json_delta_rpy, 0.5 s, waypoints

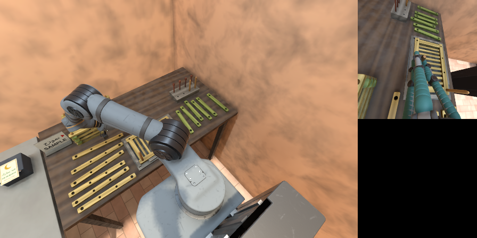R 569 -4 133, -4 -82 -57, -53 -46 71, 18. Base. Camera 0 125 861, 48 -35 -80, -59 -80 0

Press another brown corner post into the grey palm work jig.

{"arm": {"position": {"x": -16.0, "y": 75.5, "z": -20.4}, "rotation": {"roll": 0.5, "pitch": 0.1, "yaw": -1.4}, "grip": 0.00}, "base": {"forward": 0.0, "left": 0.1, "turn_left": 0.0}}
